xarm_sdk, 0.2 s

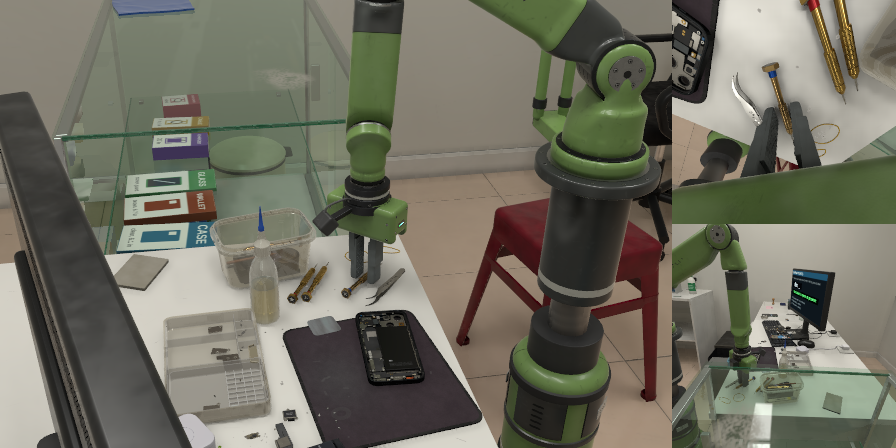R 320 -36 2, 0 0 -100, 73 -68 0, 18. Camera 527 922 652, -15 -86 -49, -99 17 0
arm.set_servo_cartesian([319.7, -36.1, 1.9, -179.8, 0.0, 47.3])
arm.set_gripper_position(147)

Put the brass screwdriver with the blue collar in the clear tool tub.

arm.set_servo_cartesian([319.6, -36.1, -2.8, -179.9, -0.1, 47.3])
